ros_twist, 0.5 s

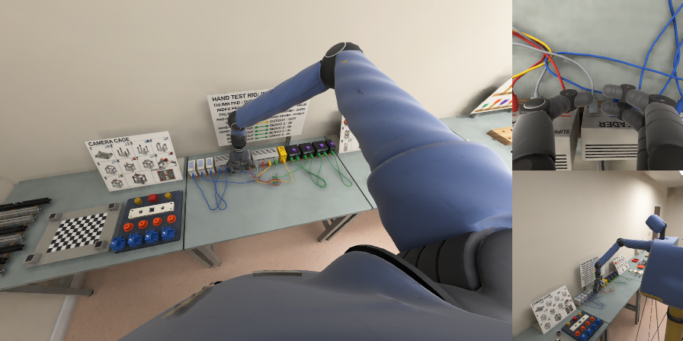R 777 -54 58, 0 5 -100, 0 100 5, 12, tips 0 -18 158, 15 16 160, -15 16 160. Base. Head -12 52. Camera 133 -20 880, 60 -13 -79, -21 -98 0

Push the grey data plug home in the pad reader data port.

twist: {linear: {x: 0.005, y: -0.001, z: -0.006}, angular: {x: 0.00, y: 0.00, z: 0.00}}
gripper: {position: 0.011}
thumb: {thumb_x: 0.000, thumb_y: 0.000, thumb_z: 0.000}
index: {index_x: 0.000, index_y: 0.000, index_z: 0.000}
middle: {middle_x: 0.000, middle_y: 0.000, middle_z: 0.000}
cmd_vel: {linear: {x: 0.000, y: 0.000}, angular: {z: 0.000}}
head: {pan: 0.00, tilt: 0.00}
